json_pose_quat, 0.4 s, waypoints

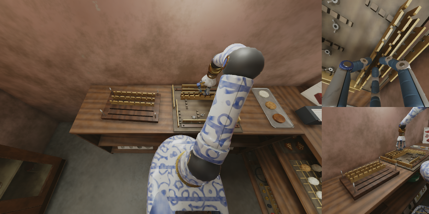R 547 -158 99, 0 1 -100, 100 0 0, 20, tips 0 -18 146, 16 9 147, -15 9 147. Base. Head 0 57. Camera 10 151 728, 54 0 -84, 0 -100 0
{"arm": {"position": [0.547, -0.158, 0.099], "rotation": [0.003, -0.707, -0.707, -0.002], "gripper": 0.020, "thumb": [0.000, -0.018, 0.146], "index": [0.016, 0.009, 0.147], "middle": [-0.015, 0.009, 0.147]}, "base": [0.000, 0.000, 0.000], "head": [0.002, 0.999]}

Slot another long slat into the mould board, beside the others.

{"arm": {"position": [0.546, -0.164, 0.084], "rotation": [-0.001, -0.708, -0.707, -0.001], "gripper": 0.021, "thumb": [0.000, -0.019, 0.147], "index": [0.016, 0.010, 0.146]}, "head": [0.003, 0.999]}
